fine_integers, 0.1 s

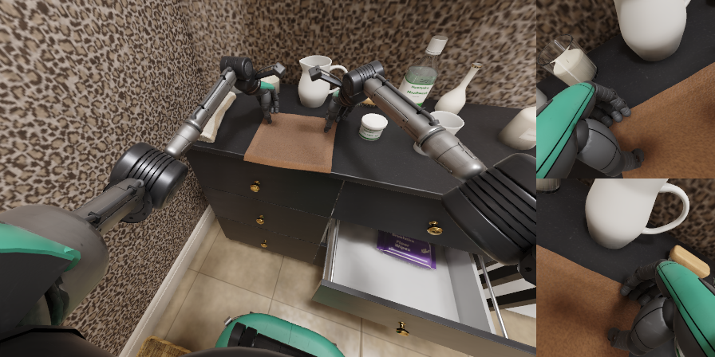R 723 30 870, -1 20 -98, 100 -2 -1, 47, tips 14 16 124, 21 77 125, 4 79 125, -12 78 121, -27 80 110. L 725 218 870, -1 -20 -98, -100 0 1, 47, tips 15 -16 124, 21 -78 125, 4 -78 126, -13 -79 122, -28 -80 110. Base. Head 18 42. Camera 143 26 1266, 60 23 -77, 31 -95 -5
72336,3025,87045,-21298,-20952,-2047,4699,1444,1600,12413,2095,7740,12499,395,7859,12521,-1239,7826,12114,-2741,7970,10959,72471,21815,86972,21140,-21115,2079,4683,1517,-1622,12438,2098,-7783,12542,423,-7827,12580,-1255,-7892,12155,-2761,-7980,10953,0,0,0,3148,7331

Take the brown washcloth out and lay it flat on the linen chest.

72369,3040,88374,-21297,-20961,-2094,4704,1450,1589,12412,2097,7722,12497,395,7852,12618,-1220,7906,12156,-2743,7963,10957,72491,21880,88140,21141,-21117,2090,4811,1526,-1643,12476,2095,-7784,12543,326,-8001,12565,-1254,-7785,12153,-2754,-7942,10950,1,10,-1,3143,7338
